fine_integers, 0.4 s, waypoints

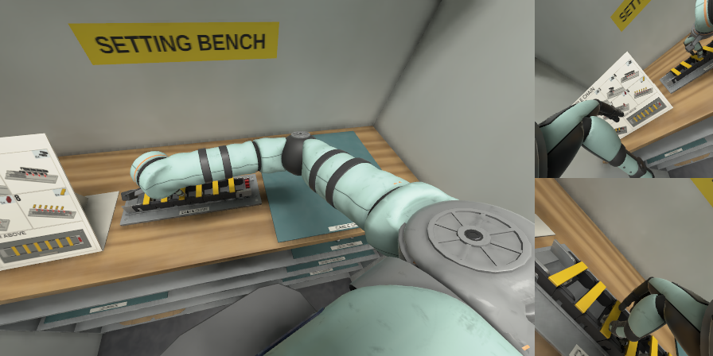R 510 -1 61, 0 0 -100, 95 -30 0, 11, tips 12 23 104, 12 55 105, 5 37 62. L 321 340 265, -1 0 -100, -100 -1 1, 81, tips 13 10 103, 18 -89 104, 3 -90 105. Base. Head -29 47. Camera 103 -37 542, 53 -33 -78, -48 -87 4
50993,-123,6052,25282,18598,41,1073,1163,2275,10416,1247,5547,10503,532,3669,6230,32125,34046,26469,22315,-22098,-97,8060,1270,1034,10331,1781,-8905,10425,347,-8955,10524,0,0,0,-5056,8214

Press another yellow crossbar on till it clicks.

50401,-2229,6803,25335,18432,-96,1071,1363,2286,10423,1307,5593,10528,525,3665,6178,32294,34105,26415,22196,-22194,-12,8060,1270,1032,10332,1781,-8904,10426,347,-8954,10525,2,3,2,-5048,8214
